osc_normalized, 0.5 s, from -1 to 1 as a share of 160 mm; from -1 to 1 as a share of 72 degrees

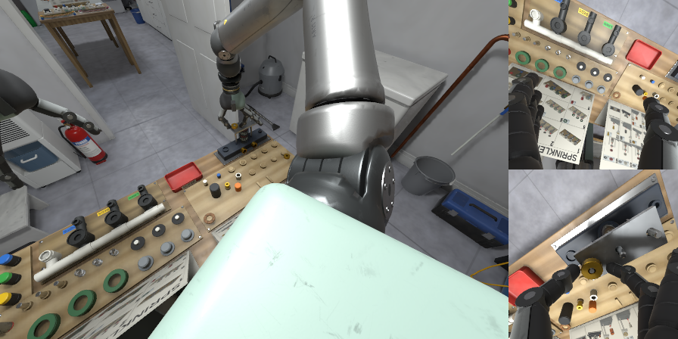R 490 -535 140, 0 0 -100, -74 -67 0, 33, tips 0 -26 145, 23 98 133, 0 24 147, -23 102 129. L 556 -68 363, 0 0 -100, 0 -100 0, 126, tips 0 76 145, 23 -74 147, 0 -74 147, -23 -74 147. Camera 96 -67 621, 33 -52 -79, -84 -54 0

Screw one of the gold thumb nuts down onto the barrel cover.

[-0.001, -0.001, -0.009, 0.000, 0.000, 0.000, 0.52, 0.000, 0.013, 0.001, 0.000, -0.006, 0.005, 0.000, -0.018, 0.000, 0.000, 0.000, 0.000, 0.000, 0.000, 0.000, 0.000, 0.000, 0.000, -1.00, 0.000, 0.000, 0.000, 0.000, 0.000, 0.000, 0.000, 0.000, 0.000, 0.000, 0.000, 0.000]
